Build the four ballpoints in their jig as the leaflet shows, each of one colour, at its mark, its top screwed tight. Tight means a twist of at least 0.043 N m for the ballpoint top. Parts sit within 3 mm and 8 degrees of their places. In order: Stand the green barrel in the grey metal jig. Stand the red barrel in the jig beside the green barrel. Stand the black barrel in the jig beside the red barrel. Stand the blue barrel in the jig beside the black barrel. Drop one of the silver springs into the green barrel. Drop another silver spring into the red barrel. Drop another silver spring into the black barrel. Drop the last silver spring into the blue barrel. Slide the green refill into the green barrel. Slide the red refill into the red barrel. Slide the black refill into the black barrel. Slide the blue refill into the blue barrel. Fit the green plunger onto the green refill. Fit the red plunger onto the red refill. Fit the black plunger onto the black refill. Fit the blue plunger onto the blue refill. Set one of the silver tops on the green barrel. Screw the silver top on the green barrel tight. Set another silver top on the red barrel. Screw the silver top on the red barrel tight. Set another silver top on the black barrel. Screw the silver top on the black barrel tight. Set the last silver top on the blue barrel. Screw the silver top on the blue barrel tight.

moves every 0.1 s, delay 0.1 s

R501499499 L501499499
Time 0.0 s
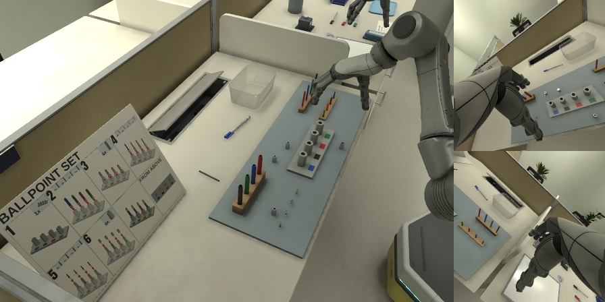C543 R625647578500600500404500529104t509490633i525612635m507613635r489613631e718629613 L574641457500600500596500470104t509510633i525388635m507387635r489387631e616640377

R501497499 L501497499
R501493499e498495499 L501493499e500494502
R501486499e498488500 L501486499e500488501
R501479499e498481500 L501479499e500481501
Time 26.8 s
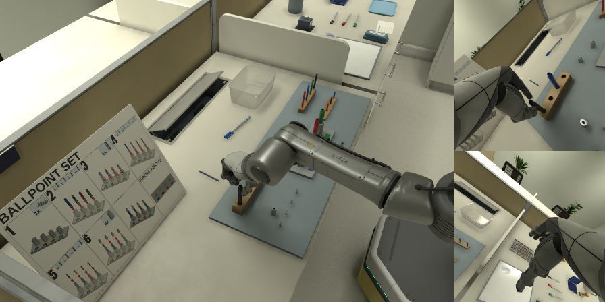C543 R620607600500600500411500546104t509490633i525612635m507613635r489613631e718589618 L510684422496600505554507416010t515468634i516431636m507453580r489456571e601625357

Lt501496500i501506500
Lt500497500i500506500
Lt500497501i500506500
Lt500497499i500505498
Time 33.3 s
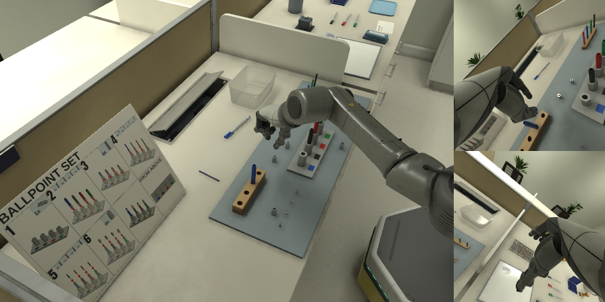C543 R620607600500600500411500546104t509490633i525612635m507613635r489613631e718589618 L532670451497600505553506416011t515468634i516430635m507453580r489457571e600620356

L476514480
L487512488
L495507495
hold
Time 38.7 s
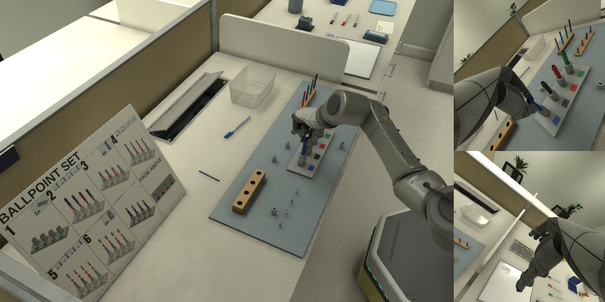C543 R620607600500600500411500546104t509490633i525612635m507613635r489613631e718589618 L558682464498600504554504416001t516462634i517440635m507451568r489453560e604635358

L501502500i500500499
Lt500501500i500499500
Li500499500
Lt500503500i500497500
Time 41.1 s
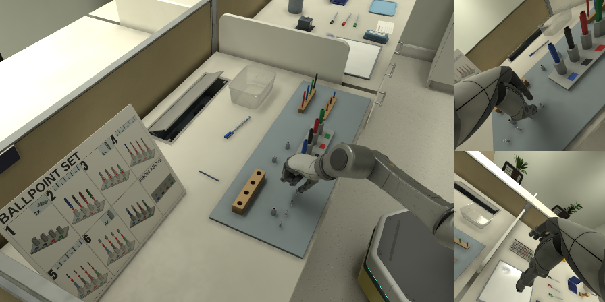C543 R620607600500600500411500546104t509490633i525612635m507613635r489613631e718589618 L549697434494600507573509432005t516464634i517435635m506453580r489456571e622635342

L506515507
L506517506
L503513502i500501500
L501507500t500496500i500504500
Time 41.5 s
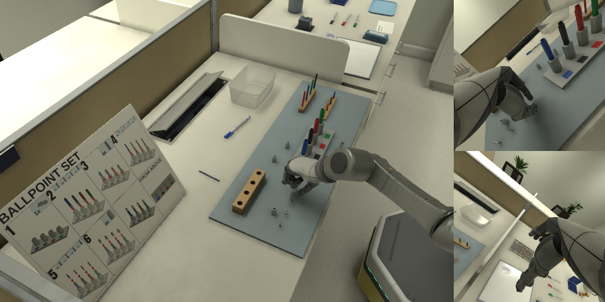C543 R620607600500600500411500546104t509490633i525612635m507613635r489613631e718589618 L551702436494600507573509432005t516464634i517435635m506453580r489456571e623639344

L501502500500499500500
Li500504500
L501499499t500497500i500504500
Li500504500
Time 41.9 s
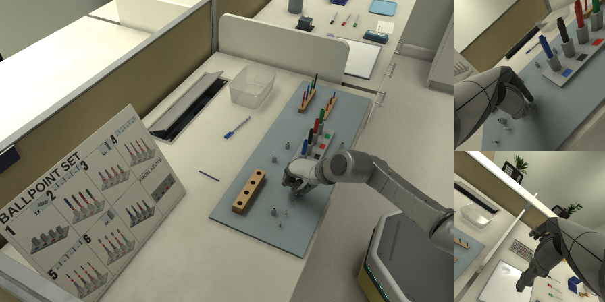C543 R620607600500600500411500546104t509490633i525612635m507613635r489613631e718589618 L551704436494600506573509433000t517461634i517439635m506453580r489456571e624641345

Lt501497500i501505500
L501498500t500499500i500502499r500500499
L501491500t500498499i501502498m500500498r500500498
L501481500t500496499i500503499m501500497r500500497
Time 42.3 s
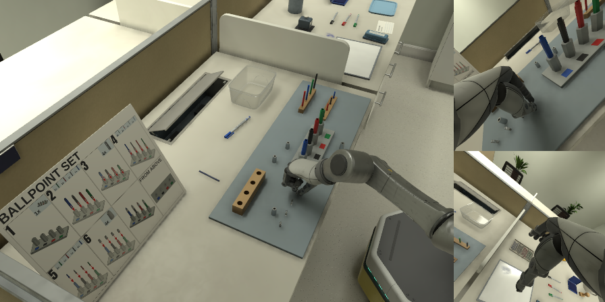C543 R620607600500600500411500546104t509490633i525612635m507613635r489613631e718589618 L551703436494600506573509433000t517460634i518442636m506453580r489456571e624641344

L501468500t500495499i500504500m501500497r500500497
L502459503m500500497
L507453515t500497499i501505498
L511453528
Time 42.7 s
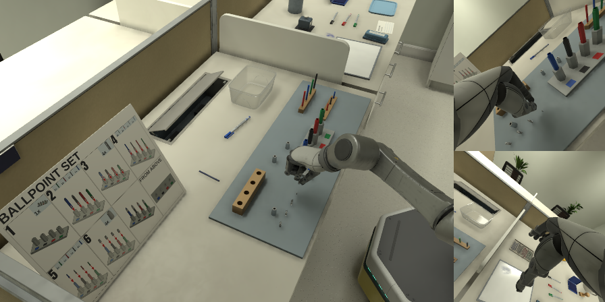C543 R620607600500600500411500546104t509490633i525612635m507613635r489613631e718589618 L551690437493600506573509433000t517459634i517442636m507453576r490456568e621634342

L516459539500500500500
L519467547
L521474551
L521479553
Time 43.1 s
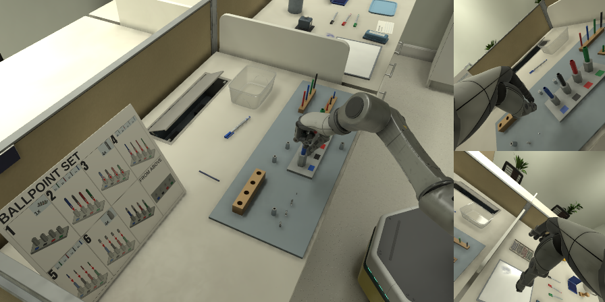C543 R620607600500600500411500546104t509490633i525612635m507613635r489613631e718589618 L558674454493600507574510433000t517460634i518442635m507453575r490456567e613633348

L522483554
L523487555
L523492556
L522496555
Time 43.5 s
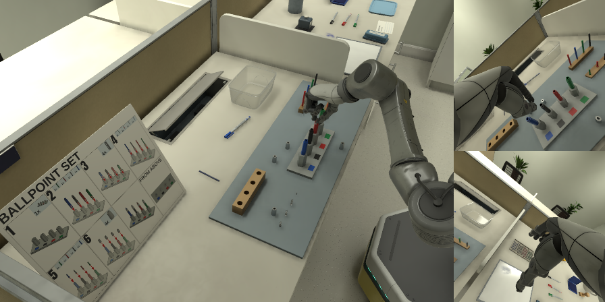C543 R620607600500600500411500546104t509490633i525612635m507613635r489613631e718589618 L567668476493600506574509433000t517460634i518442635m507453575r490456567e602643367

L520501550e484517554
L518505543501500501500
L513510529
L508512516
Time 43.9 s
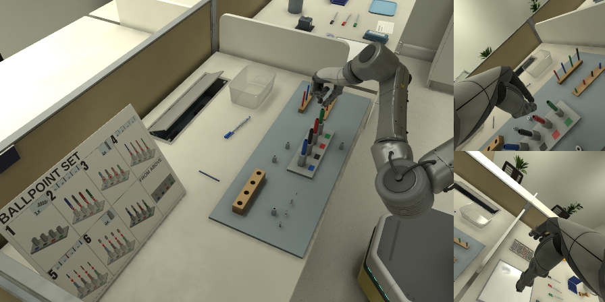C543 R620608600500600500411500546104t509490633i525612635m507613635r489613631e718589618 L574670496493600507574510433000t517460634i518442635m507453575r490456567e595651389

L503509505
hold
hold
L501499499
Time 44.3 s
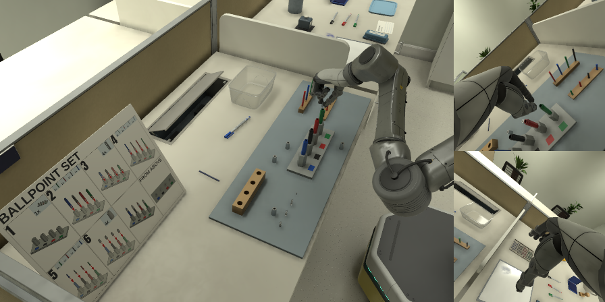C543 R620607600500600500411500546104t509490633i525612635m507613635r489613631e718589618 L575673499493599507574510433000t517460634i518442635m507453575r490456567e596654394

hold
hold
hold
L500499498
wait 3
L503503502
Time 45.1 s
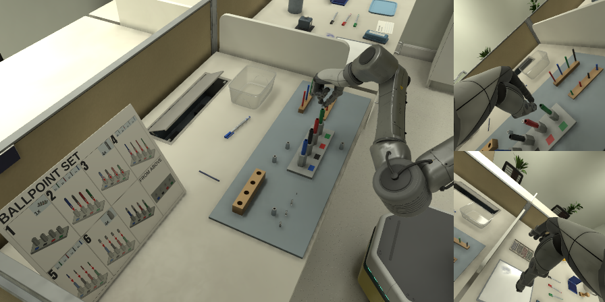C543 R620607600500600500411500546104t509490633i525612635m507613635r489613631e718589618 L575673498493599507574510433000t517460634i518442635m507453575r490456567e596654393

L506506505t501496499i500503499
L505507504
L503507501
L501507499
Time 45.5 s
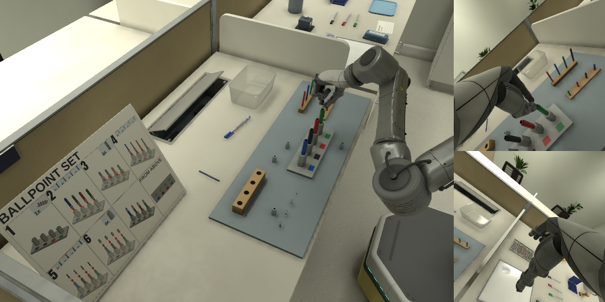C543 R620607600500600500411500546104t509490633i525612635m507613635r489613631e718589618 L577675500492599507574510433000t517460634i518442636m507453575r490456567e597656395

L501507499t501497499i500502499
L500506499t500499500i500501500
Lt500501500i500499500
hold
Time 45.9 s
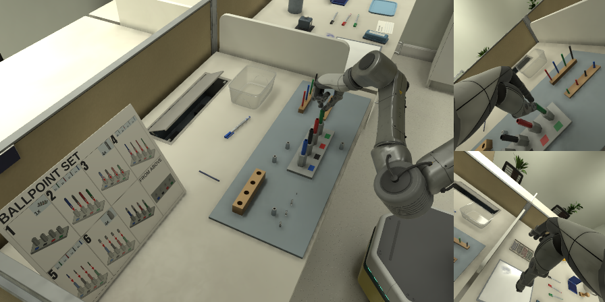C543 R620607600500600500411500546104t509490633i525612635m507613635r489613631e718589618 L577678500493599507574510433000t517460634i517441636m507453575r490456567e598657395

Lt500501500
Lt500501500i500499500
Lt500503500i500497500
Lt499504500i499494500m500500501r500500501
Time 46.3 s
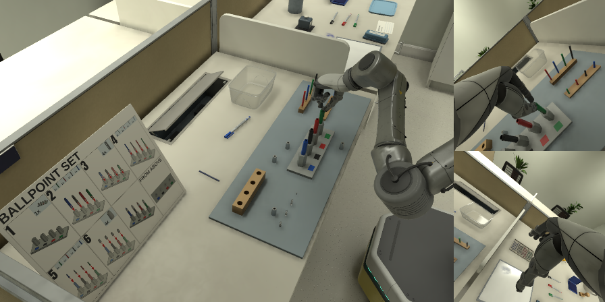C543 R620607600500600500411500546104t509490633i525612635m507613635r489613631e718589618 L577678500493599507574510433000t517461634i518440636m507453575r490456567e599657394

Lm500500502r500500502
Lt500501500m500501503r500500503
L500490498m500500502
L499480496m500500502r500500502
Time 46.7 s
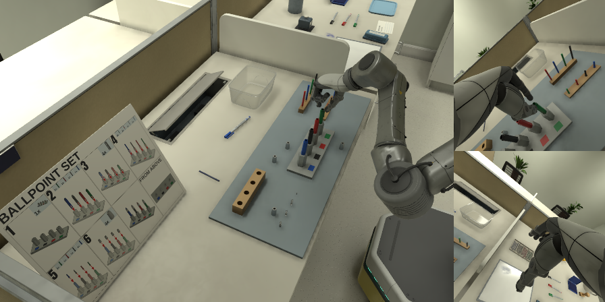C543 R620607600500600500411500546104t509490633i525612635m507613635r489613631e718589618 L577678500493599507574510433005t516465634i517435635m507453578r489456569e599657394

L494476482
L487479466m500500501e495478467
L480487451e503475450
L476496443
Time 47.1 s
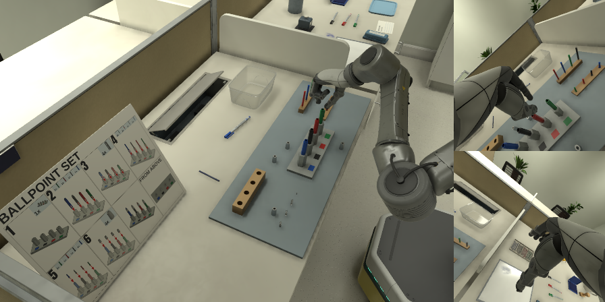C543 R620608600500600500411500546104t509490633i525612635m507613635r489613631e718589618 L573669491492599507573511433005t516464634i517435636m507453580r489456571e596652388

L475504440500501500500
L476508441
L476512442
L476515443
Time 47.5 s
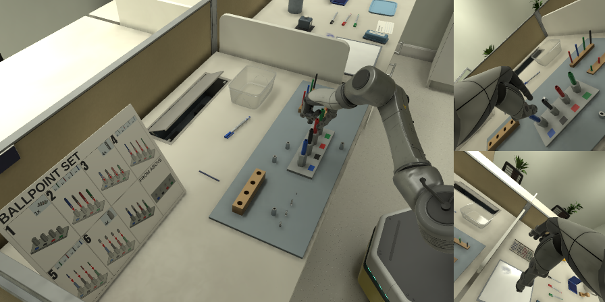C543 R620607600500600500411500546104t509490633i525612635m507613635r489613631e718589618 L563671467492599507573510432005t516464634i517435636m507453580r489456571e604642364

L477518443
L477520444499500500500
L478524445
L478527448
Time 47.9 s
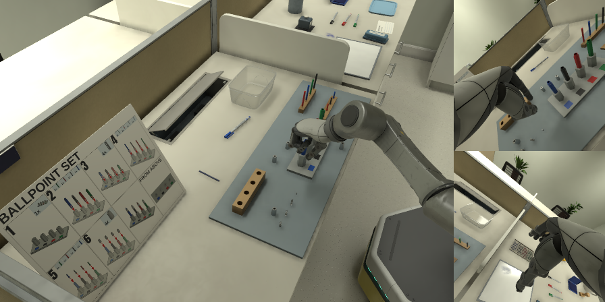C543 R620607600500600500411500546104t509490633i525612635m507613635r489613631e718589618 L553679444493600506572510432005t516464634i517435636m507453580r489456571e615631346

L481530454
L485531462
L491528475
L496523487
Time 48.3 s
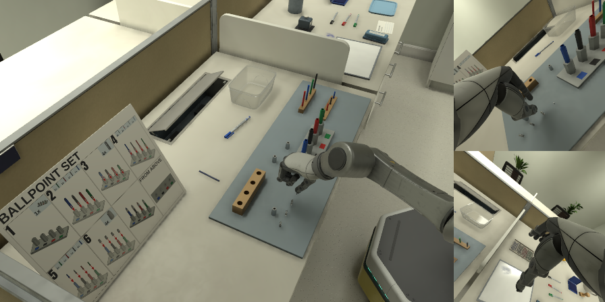C543 R620607600500600500411500546104t509490633i525612635m507613635r489613631e718589618 L546690428493600506572510432005t516464634i517435636m507453580r489456571e621626339

L499514495
hold
hold
hold
L501499500
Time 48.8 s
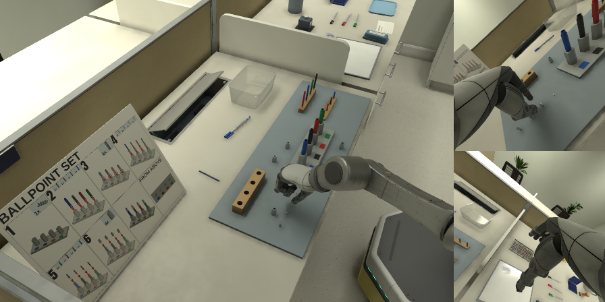C543 R620607600500600500411500546104t509490633i525612635m507613635r489613631e718589618 L544697424493600506573510432005t516464634i517435636m507453580r489456571e623629339

hold
L501499501
hold
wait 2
L504507503
